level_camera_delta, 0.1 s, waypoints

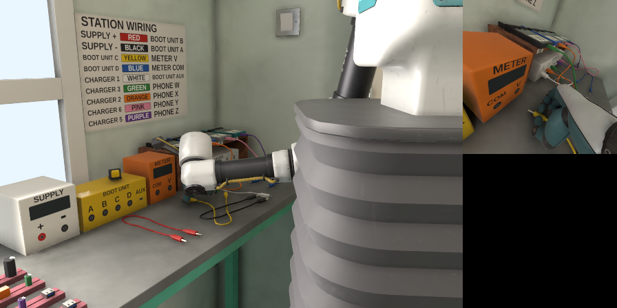R -112 358 979, -26 95 19, 31 -10 94, 1, tips 18 33 107, 19 55 108, 7 44 65, -10 42 58, -22 41 52. Base. Camera 361, 0 23 97, 100 0 0

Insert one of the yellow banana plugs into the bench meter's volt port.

R500500500500499500509t500495499i499510499m500500508r500499506l501498506 B500500500
